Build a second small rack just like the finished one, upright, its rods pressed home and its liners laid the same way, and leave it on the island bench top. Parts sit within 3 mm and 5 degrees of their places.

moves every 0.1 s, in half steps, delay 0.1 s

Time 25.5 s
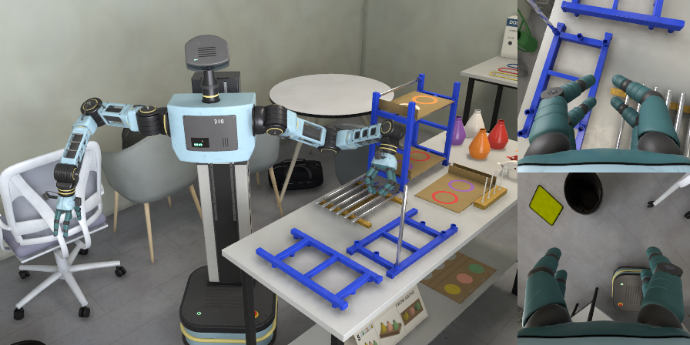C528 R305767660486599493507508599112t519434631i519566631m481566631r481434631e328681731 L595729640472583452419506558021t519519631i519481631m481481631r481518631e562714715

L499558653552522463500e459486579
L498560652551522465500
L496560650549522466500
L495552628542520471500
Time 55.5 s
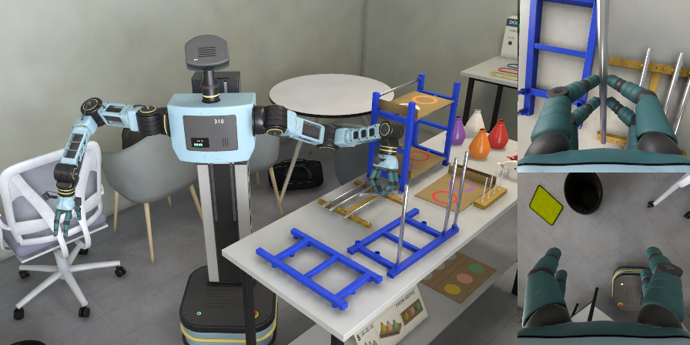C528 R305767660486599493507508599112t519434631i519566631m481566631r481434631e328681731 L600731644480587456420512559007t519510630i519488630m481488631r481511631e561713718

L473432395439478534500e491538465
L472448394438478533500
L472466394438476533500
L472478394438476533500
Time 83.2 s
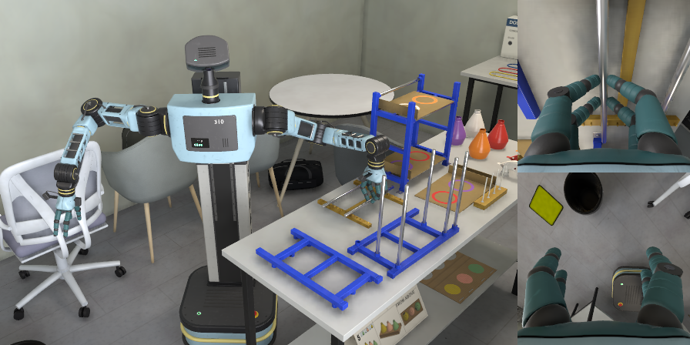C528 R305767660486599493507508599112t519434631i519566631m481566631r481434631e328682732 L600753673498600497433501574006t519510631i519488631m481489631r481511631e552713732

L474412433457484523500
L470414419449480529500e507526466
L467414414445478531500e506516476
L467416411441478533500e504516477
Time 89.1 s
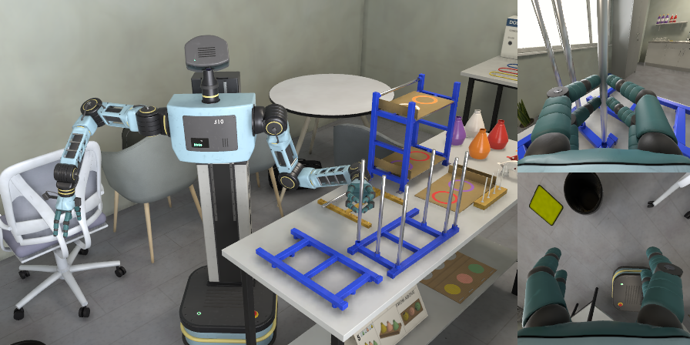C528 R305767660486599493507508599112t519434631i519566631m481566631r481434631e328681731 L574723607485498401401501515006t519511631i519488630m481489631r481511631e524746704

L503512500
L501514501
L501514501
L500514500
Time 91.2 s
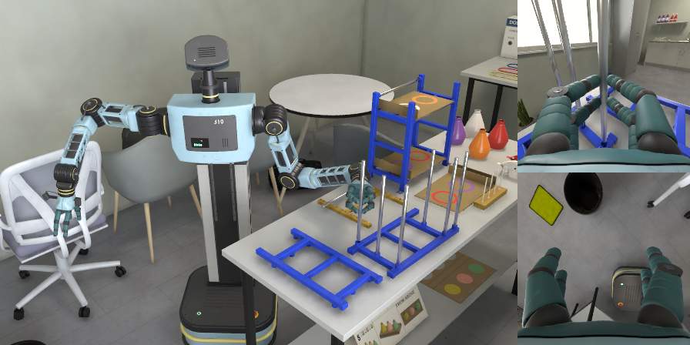C528 R305767660486599493507508599112t519434631i519566631m481566631r481434631e328681731 L574723606485499401401501515006t519511631i519489630m481489631r481511631e524745704

hold
L501502501
L501504501
L501508501500500503500
L501512501
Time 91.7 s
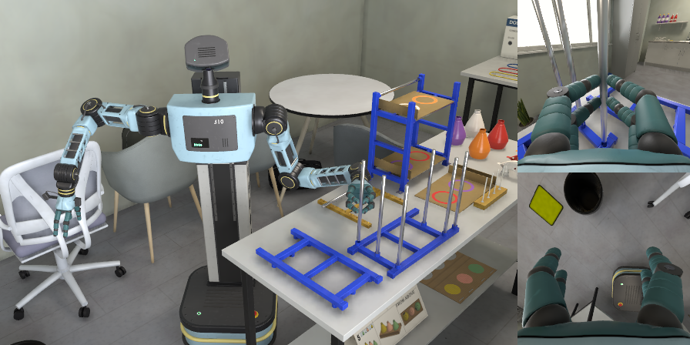C528 R305767660486599493507508599112t519434631i519566631m481566631r481434631e328681731 L574723606485499401401501515006t519511631i519489630m481489631r481511631e524746704

L501514501
L501516501r500485493
L501516501
L500516500
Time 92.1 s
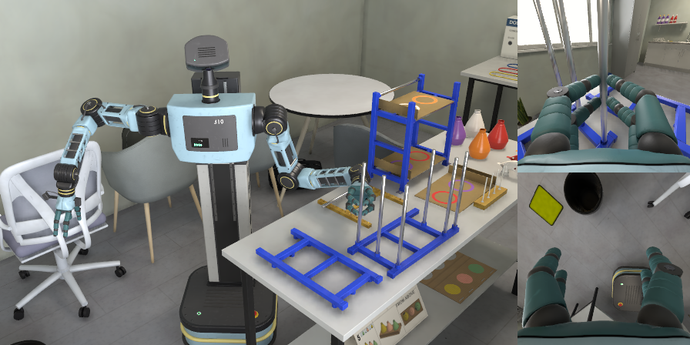C528 R305767660486599493507508599112t519434631i519566631m481566631r481434631e328681731 L574725607485498401401500515006t519511631i519489630m481489631r481511631e523746704

L501500501
hold
hold
hold
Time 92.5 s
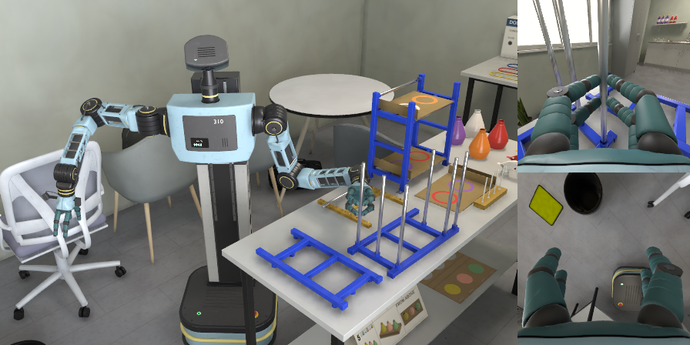C528 R305767660486599493507508599112t519434631i519566631m481566631r481434631e328681731 L574725607485499401401500515006t519511631i519489630m481489631r481511631e523746704

L500500500
hold
hold
hold
L501496501
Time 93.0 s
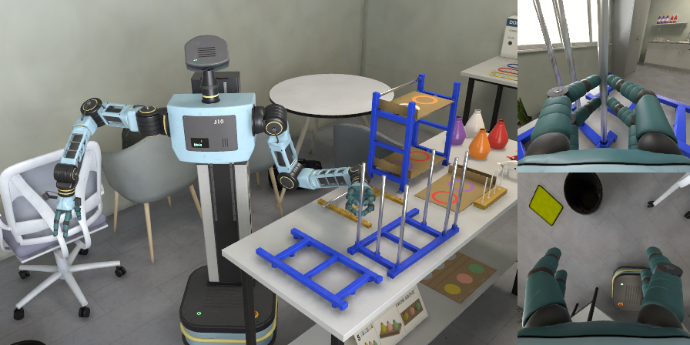C528 R305767660486599493507508599112t519434631i519566631m481566631r481434631e328681731 L574725606485499401401500515006t519511631i519489630m481489631r481511631e523746704

L501492501
L501486501
L501486501
L500488500
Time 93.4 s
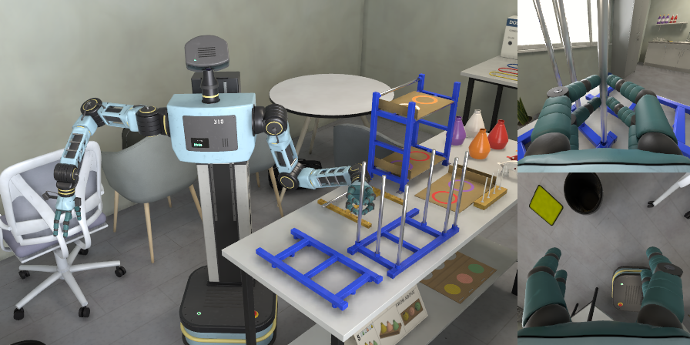C528 R305767660486599493507508599112t519434631i519566631m481566631r481434631e328681731 L574724607485499401401500515006t519511631i519489630m481489631r481511631e523746704

L500492500
hold
hold
hold
L501500501499500499500
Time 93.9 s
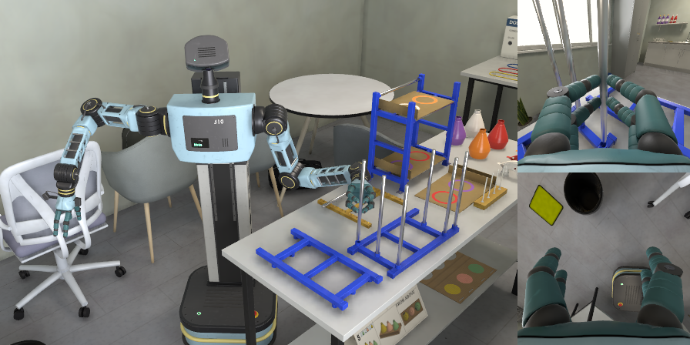C528 R305767660486599493507508599112t519434631i519566631m481566631r481434631e328681731 L574723606485499401401500515006t519511631i519489630m481489631r481511631e524745704

L503504500
L503508500497500497500
L501512499
L500514500
L500516500
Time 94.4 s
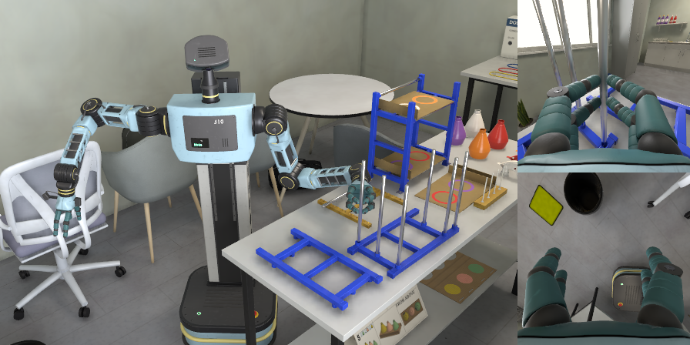C528 R305767660486599493507508599112t519434631i519566631m481566631r481434631e328681731 L574724606485498401401501515006t519511631i519489630m481489631r481511631e523746704

L500516503m501516492
L501516501
L501516501
L503500500
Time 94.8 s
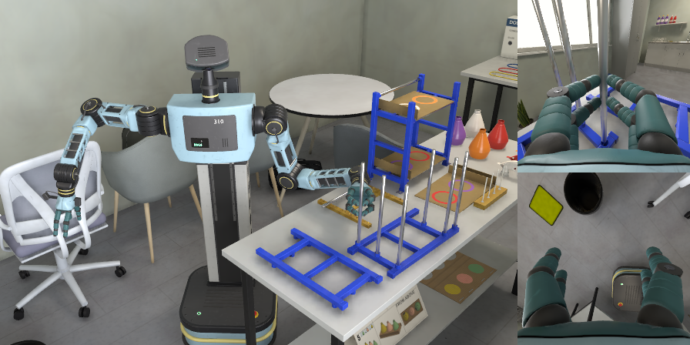C528 R305767660486599493507508599112t519434631i519566631m481566631r481434631e328681731 L574726607485497401401502515006t519511631i519489630m481489631r481511631e522746703

L501498499
hold
hold
L501500501
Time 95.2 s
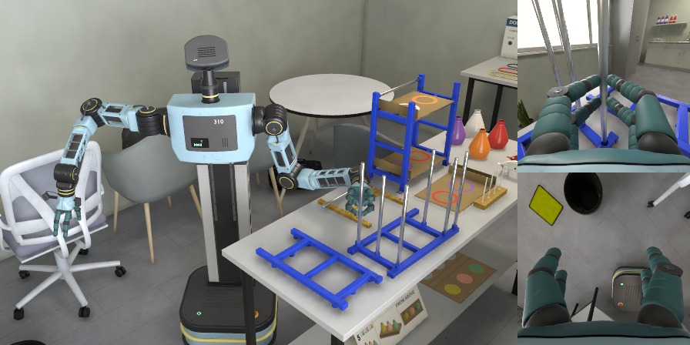C528 R305767660486599493507508599112t519434631i519566631m481566631r481434631e328681731 L574725606485498401401501515006t519511631i519489630m481489631r481511631e523746704

hold
L501500501
L501496501
L501492501
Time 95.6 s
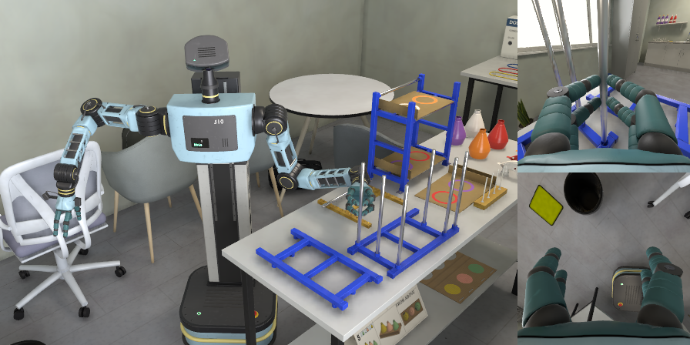C528 R305767660486599493507508599112t519434631i519566631m481566631r481434631e328681731 L574725606485498401401501515006t519511631i519489630m481489631r481511631e523746704

L501486501
L501484501
L501486501
L501490501
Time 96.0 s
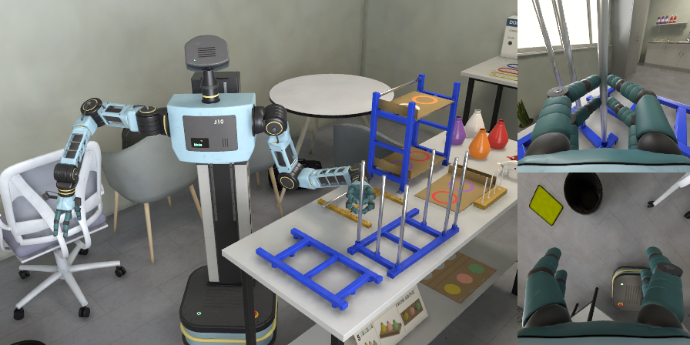C528 R305767660486599493507508599112t519434631i519566631m481566631r481434631e328681731 L574723606485498401401501515006t519511631i519489630m481489631r481511631e523746704

hold
hold
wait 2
L500502500503500500500
L499506501506500500500
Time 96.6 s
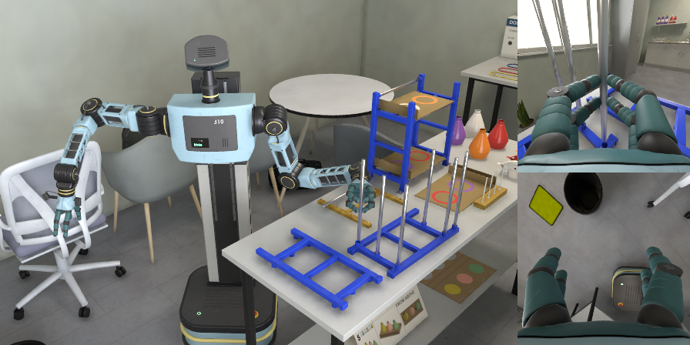C528 R305767660486599493507508599112t519434631i519566631m481566631r481434631e328681731 L574723607485498401401501515006t519511631i519489630m481489631r481511631e524746704

L500510503
L500514503504500501500
L501516501
L500516500
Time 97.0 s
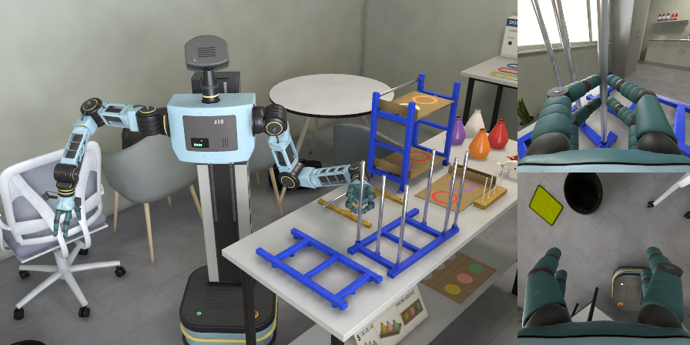C528 R305767660486599493507508599112t519434631i519566631m481566631r481434631e328681731 L574724607485500401401501515006t519511631i519489630m481489631r481511631e524745705

L500516500
L501514501
L501514501
L501512501
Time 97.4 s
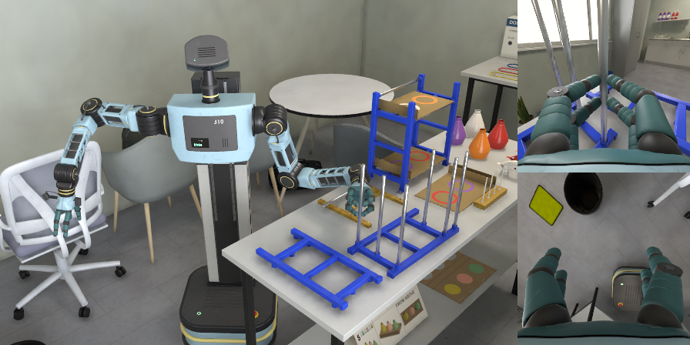C528 R305767660486599493507508599112t519434631i519566631m481566631r481434631e328681731 L574727607485501401401500515006t519511631i519489630m481489631r481511631e523746705

L500512500
L500512500
L500512500
L500510500
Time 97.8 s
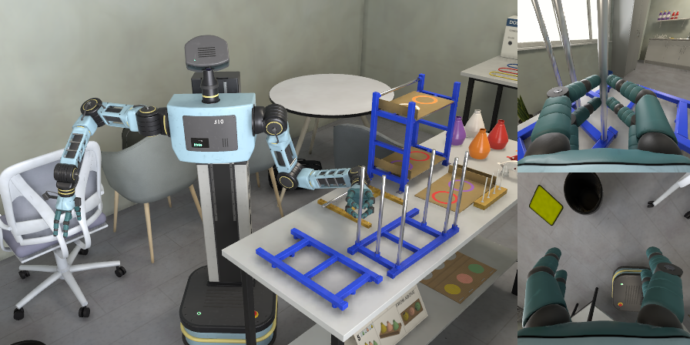C528 R305767660486599493507508599112t519434631i519566631m481566631r481434631e328681731 L574729607485501401401500515006t519511631i519489630m481489631r481511631e522746705

L501500501
hold
hold
hold
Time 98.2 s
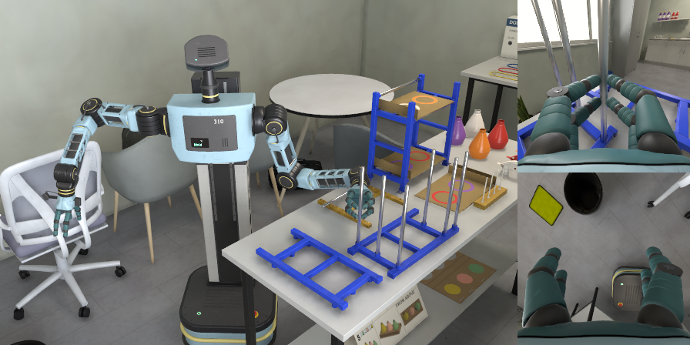C528 R305767660486599493507508599112t519434631i519566631m481566631r481434631e328681731 L574729607485501401401500515006t519511631i519489630m481489631r481511631e522746705

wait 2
Lt500492497i501512495m501515493r501485493
Lt500496499i500506498m500507497r500493497
Lt500501500i500499500m500499500r500501500
Lt500502500i500498500m500498500r500502500
L500500500t500504500i500496500m500496500r500504500
Lt500507500i500493500m500494500r500506500
hold
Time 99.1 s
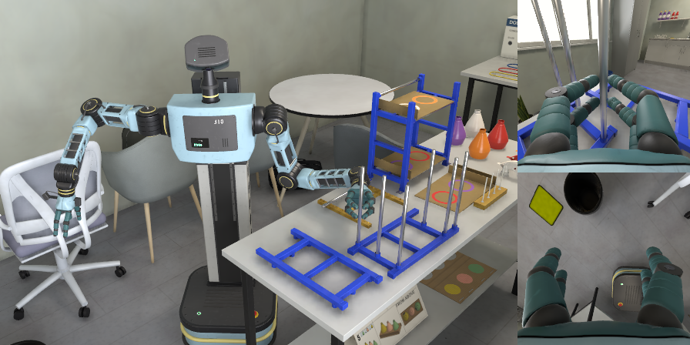C528 R305767660486599493507508599112t519434631i519566631m481566631r481434631e328681731 L574729607485501401401500515015t519515631i519484630m481485631r481515631e522746705

Lt500503500i500497501
hold
L502498510
L505496524
L508490539506502497500
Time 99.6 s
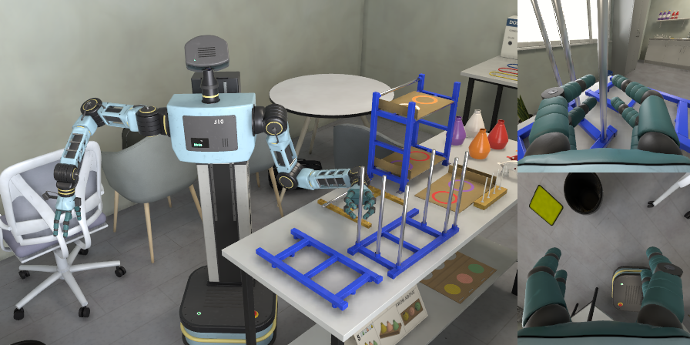C528 R305767660486599493507508599112t519434631i519566631m481566631r481434631e328681731 L574728607485501401401500515021t519518631i519481631m481482631r481519631e522746705

L512486549515506492500
L514482545529512486500
L514480529543518479500
L512480514553524475500
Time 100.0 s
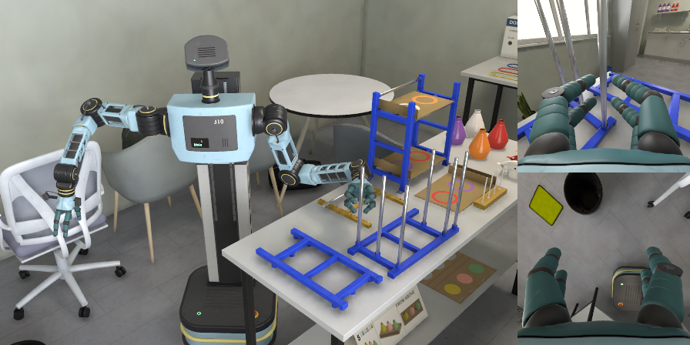C528 R305767660486599493507508599112t519434631i519566631m481566631r481434631e328681731 L576726614481511402402503519021t519518631i519481631m481481631r481519631e529742711

L512480505558526472500
L511488524559526470500
L511500553558524469500
L510514593556522467500
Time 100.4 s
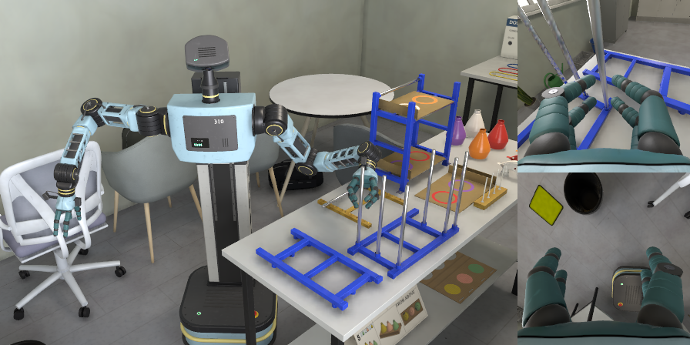C528 R305767660486599493507508599112t519434631i519566631m481566631r481434631e328681731 L577725617473544415407510535021t519518631i519481631m481481631r481519631e546731715

L511526625555522469500
L510534647555522469500
L509538657554522470500
L510540660555522472500
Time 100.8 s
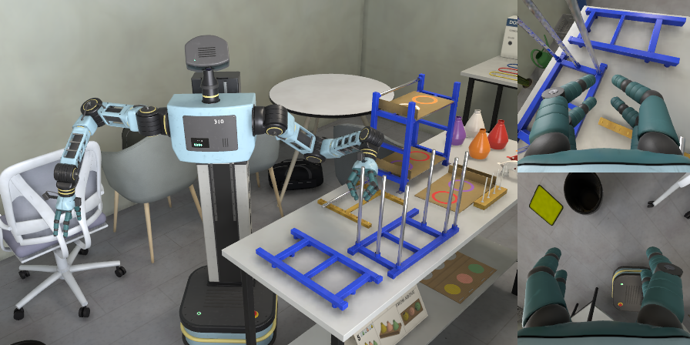C528 R305767660486599493507508599112t519434631i519566631m481566631r481434631e328681731 L579728634474569432413514547021t519518631i519481631m481481631r481519631e549725722

L508542661555522472500
L508542661557522470500
L508542661557522470500e457448577
L507542660557520470500e450446576
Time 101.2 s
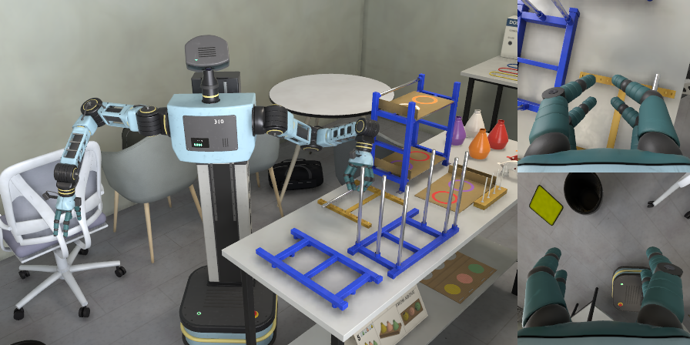C528 R305767660486599493507508599112t519434631i519566631m481566631r481434631e328681732 L581736660481589458422512561021t519518631i519481631m481481631r481519631e545719734

L507542657554520470500
L504538639548518473500
L503530610539516481500e451472542
L502520572528510487500e466488523
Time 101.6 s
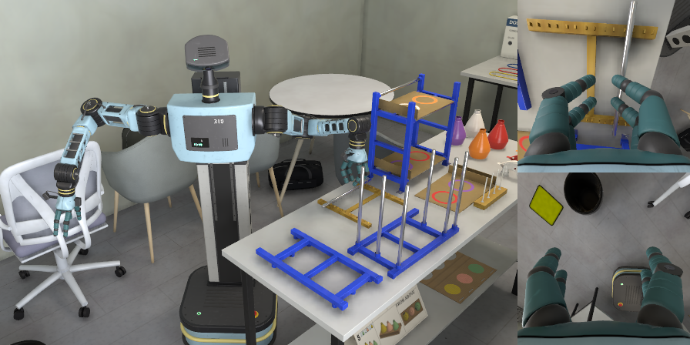C528 R305767660486599493507508599112t519434631i519566631m481566631r481434631e328681731 L582743687495599490431504572021t519518631i519481631m481481631r481519631e534710747

L502512540
hold
hold
hold
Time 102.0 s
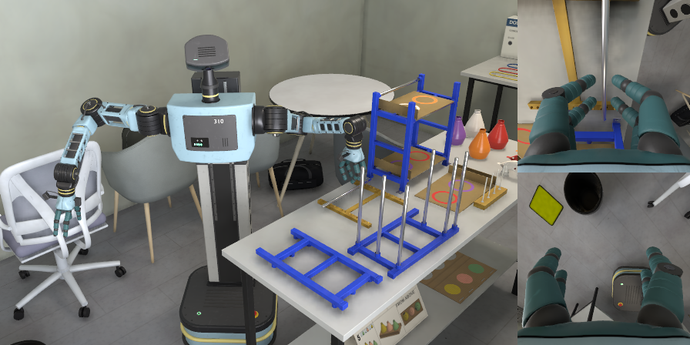C528 R305767660486599493507508599112t519434631i519566631m481566631r481434631e328681731 L582745695499600499433500575021t519518631i519481631m481481631r481519631e532709748

hold
hold
hold
L500500497
L500502497
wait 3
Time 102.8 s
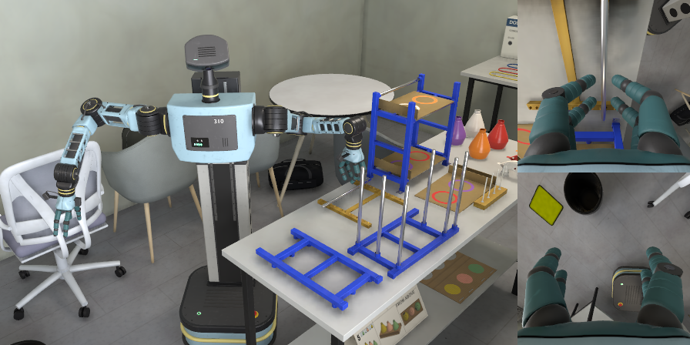C528 R305767660486599493507508599112t519434631i519566631m481566631r481434631e328681731 L582745694499600499433500575021t519518631i519481631m481481631r481519631e532709748

L501510499
L501522499
L501540499e484526494
L499556499497500500500e477542487
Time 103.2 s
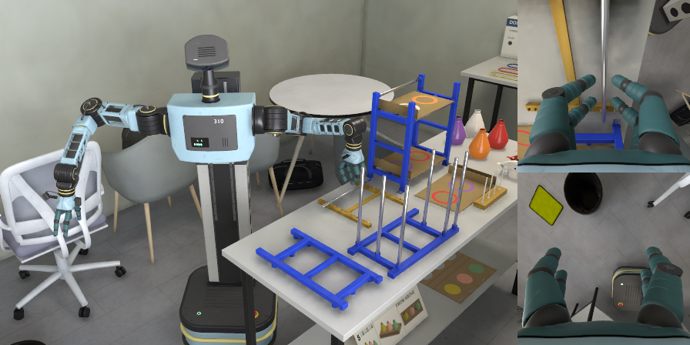C528 R305767660486599493507508599112t519434631i519566631m481566631r481434631e328681731 L582747694499600499433500575021t519518631i519481631m481481631r481519631e531710748

L499562499e475542486
L499558499
L500546500
L501532499
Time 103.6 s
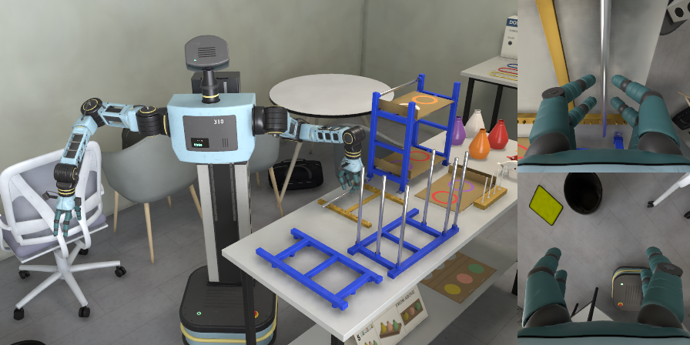C528 R305767660486599493507508599112t519434631i519566631m481566631r481434631e328681732 L582757694499600498433501575021t519518631i519481631m481481631r481519631e527716746

L501518499
hold
hold
hold
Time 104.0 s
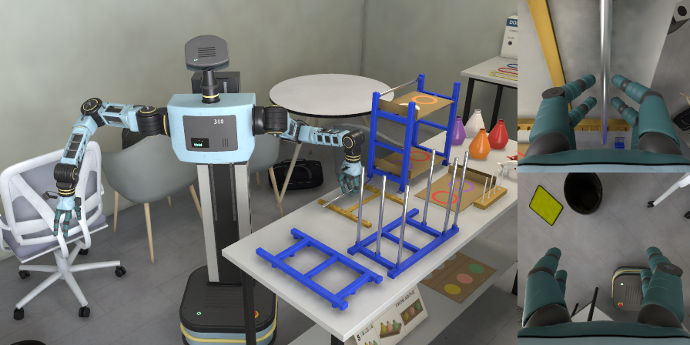C528 R305767660486599493507508599112t519434631i519566631m481566631r481434631e328681732 L582760694499600498433501575021t519518631i519481631m481481631r481519631e527717746

Lt500494500i500505500m500505500r500495500
hold
Lt500494500i500506500m500505500r500495500
Lt500494500i500506500m500505500r500495500
Lt500499500i500506500m500505500r500495500
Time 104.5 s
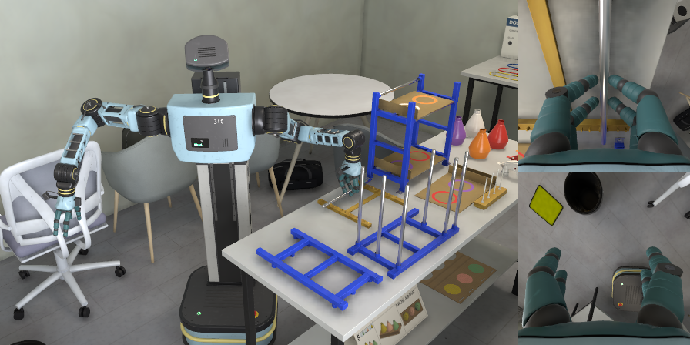C528 R305767660486599493507508599112t519434631i519566631m481566631r481434631e328681732 L582760694499600498433501575012t519513632i519486631m481486631r481514631e527717746

Lt500500499i500501500m500505500r500495500
Lt500494498i500506498m500505498r500495498
Lt500490496i500511495m500510495r500490495
Lt500487495i500516492m500514493r500485492
